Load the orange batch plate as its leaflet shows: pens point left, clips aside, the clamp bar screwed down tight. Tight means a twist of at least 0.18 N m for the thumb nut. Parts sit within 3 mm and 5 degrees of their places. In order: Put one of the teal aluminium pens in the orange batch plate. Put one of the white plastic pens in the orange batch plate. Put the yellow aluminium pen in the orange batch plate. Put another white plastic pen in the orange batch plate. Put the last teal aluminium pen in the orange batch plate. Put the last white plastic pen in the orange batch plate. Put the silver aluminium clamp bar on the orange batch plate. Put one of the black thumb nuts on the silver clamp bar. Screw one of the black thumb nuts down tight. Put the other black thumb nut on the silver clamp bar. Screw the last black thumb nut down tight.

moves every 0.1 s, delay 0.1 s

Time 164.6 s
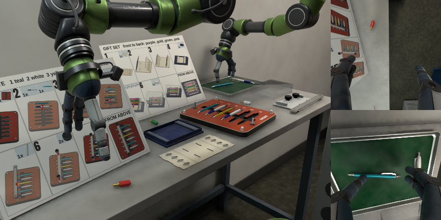C521 R574605641511599509575485564085t500449645i512550647m488550647e638529586 L462570390500600500557500418126t500575645i512426647m488426647e525510450

R483504478500516500500
R486503483500513500500
R491503489
hold
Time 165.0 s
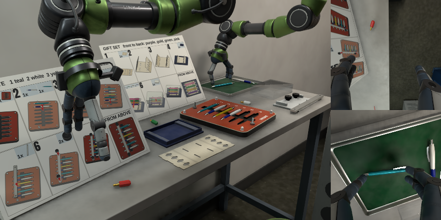C521 R568606634513599507585485551085t500449645i512550647m488550647e638530582 L462570390500600500557500418126t500575645i512426647m488426647e525510450

hold
R501500499500501501500
hold
R501499500
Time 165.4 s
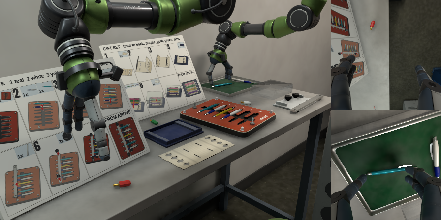C521 R567606633513599507586485549085t500449645i512550647m488550647e638530581 L462570390500600500557500418126t500575645i512426647m488426647e525510450

hold
R501501500501500499500
R501503499
R501504499501501499500
R501505499501501499500
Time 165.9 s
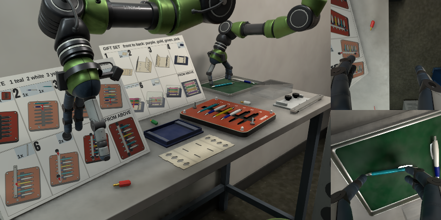C521 R567607633513599508586485549085t500449645i512550647m488550647e638530581 L462570390500600500557500418126t500575645i512426647m488426647e525510450

R502505500
R502504500
R502503500
hold
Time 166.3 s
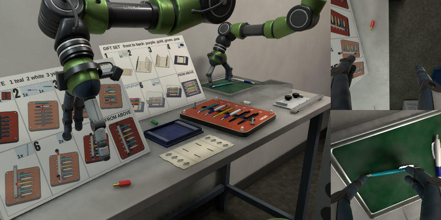C521 R567608633514599508586484548085t500449645i512550647m488550647e638530581 L462570390500600500557500418126t500575645i512426647m488426647e525510450

hold
R502501500
hold
hold
